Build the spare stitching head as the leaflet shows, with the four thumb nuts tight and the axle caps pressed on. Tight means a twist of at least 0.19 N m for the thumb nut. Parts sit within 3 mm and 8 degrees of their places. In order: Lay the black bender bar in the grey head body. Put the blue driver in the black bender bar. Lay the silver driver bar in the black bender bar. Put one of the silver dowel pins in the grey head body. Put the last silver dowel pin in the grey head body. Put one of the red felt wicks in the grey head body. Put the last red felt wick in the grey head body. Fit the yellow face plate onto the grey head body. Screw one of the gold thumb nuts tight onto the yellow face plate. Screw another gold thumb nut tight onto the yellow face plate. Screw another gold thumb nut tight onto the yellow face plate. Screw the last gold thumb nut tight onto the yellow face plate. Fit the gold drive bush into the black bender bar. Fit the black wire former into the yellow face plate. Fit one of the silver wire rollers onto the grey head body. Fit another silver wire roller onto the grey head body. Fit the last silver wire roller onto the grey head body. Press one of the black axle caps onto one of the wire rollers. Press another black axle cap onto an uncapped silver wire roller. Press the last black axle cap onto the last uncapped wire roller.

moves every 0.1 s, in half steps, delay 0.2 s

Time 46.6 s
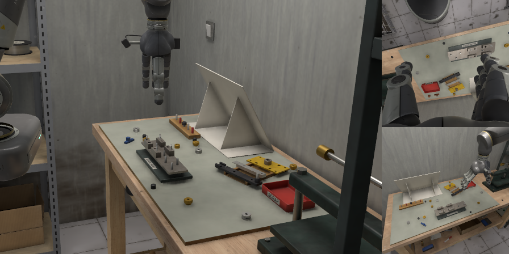C519 R480597616499600500489499599152t500408676i530590678m500590678r470590678e406492557

hold
Ri500503499r500503499
Ri500513494r500513494
Ri500520490r500520490
Ri500527483r500527483
Ri500521485r500521485
Ri500513489r500513489
Ri500507494r500507494
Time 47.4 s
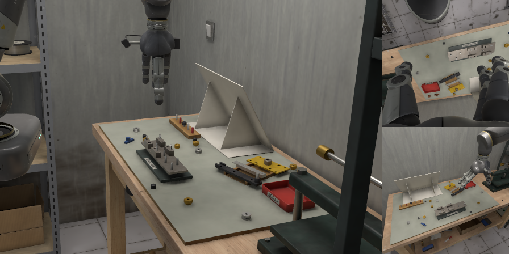C519 R480597616499600500489500599152t500407676i530618663m500590678r470618663e406492557

hold
hold
B500500502
B500500509
B500500519
B500500528
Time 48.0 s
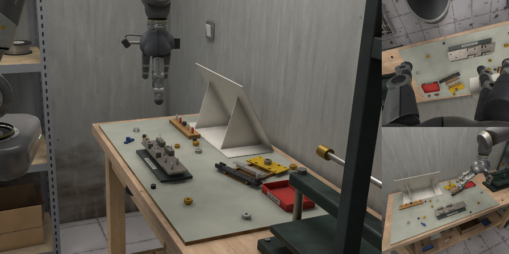C519 R480597616499600500489500599152t500407676i530625657m500590678r470625657e406492557

R499500502 B500500536
R499500502 B500500544
B500500551
B500500558
B500500564
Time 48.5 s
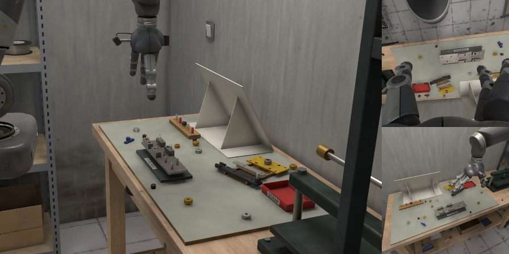C519 R468597632499600500475499597152t500407676i530625657m500590678r470625657e403492564

R497500500 B500500568
B500500572
B500500576
B500500579
B500500579
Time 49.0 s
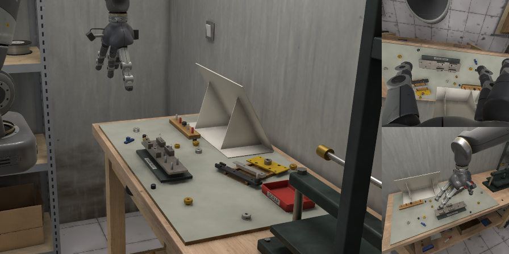C519 R444597653499600500454500589152t500407676i530625657m500590678r470625657e397492571

B500500579
B500500578
B500500576
B500500572
B500500569
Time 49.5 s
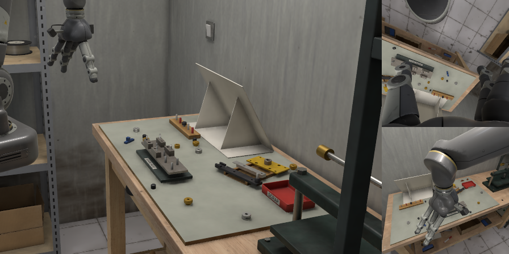C519 R401597673499600500427500568152t500407676i530625657m500590678r470625657e383492581

B500500564
B500500558
B500500551
B500500543
R503500500 B500500536
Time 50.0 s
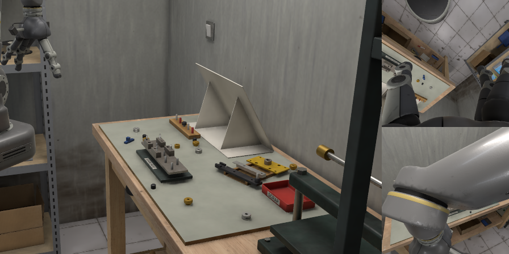C519 R367597678499600499412500548152t500407676i530625657m500590678r470625657e373492584

B500500528
B500500519
B500500509
R504498501 B503500502
B511500500
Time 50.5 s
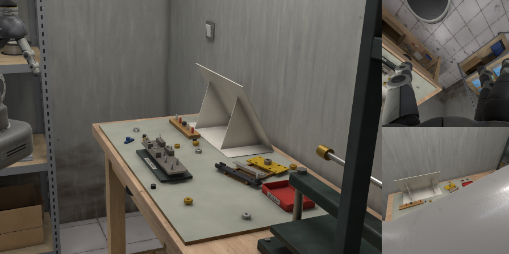C519 R352597677499600499407500538152t500407676i530625657m500590678r470625657e368492585

B522500499
B534500499
B544500500
R500502503 B552500500
B558500500
